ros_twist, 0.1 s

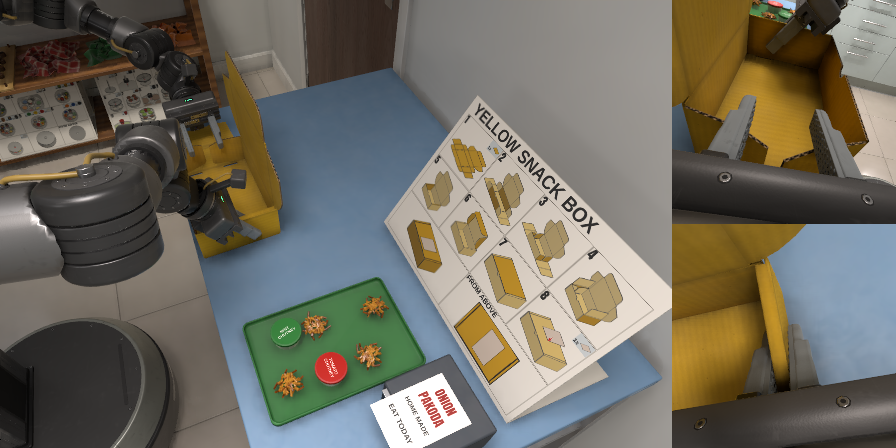R 602 -121 835, 56 2 -83, 3 -100 0, 10. L 568 104 874, 4 -96 -27, -100 -4 -1, 50. Base. Camera 540 -703 1528, 24 59 -77, 93 -37 0

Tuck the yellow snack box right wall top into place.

right_twist: {linear: {x: 0.001, y: 0.000, z: -0.008}, angular: {x: 0.00, y: 0.00, z: 0.00}}
right_gripper: {position: 0.009}
left_twist: {linear: {x: 0.000, y: 0.000, z: 0.000}, angular: {x: 0.00, y: 0.00, z: 0.00}}
left_gripper: {position: 0.050}
cmd_vel: {linear: {x: 0.000, y: 0.000}, angular: {z: 0.00}}
